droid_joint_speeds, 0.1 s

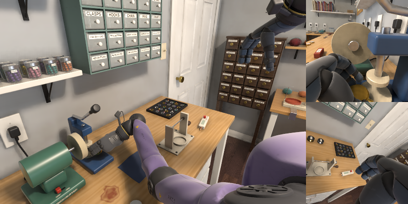R joints 135 -2 -71 82 -93 109 -97, 408 69 1284, 0 0 -100, 100 0 0, 83, tips 17 -11 104, 26 92 107, 7 92 107. L joints 56 13 5 54 -58 -102 134, 576 564 913, 29 65 -70, 84 -52 -13, 35, tips 17 -12 106, 26 -63 107, 7 -63 107. Torso joints 305. Camera -20 408 1377, 90 -12 -41, -14 -99 0

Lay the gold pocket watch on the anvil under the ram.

[0.00, 0.00, 0.00, 0.00, 0.00, 0.00, 0.00, 0.00, 0.000, 0.000, 0.000, 0.000, 0.000, 0.000, 0.000, 0.000, 0.000, 0.36, 0.15, 0.02, -0.74, 0.04, 0.34, 0.23, 0.76, 0.007, -0.017, -0.006, 0.000, 0.015, -0.005, 0.000, 0.014, 0.001, 0.000]
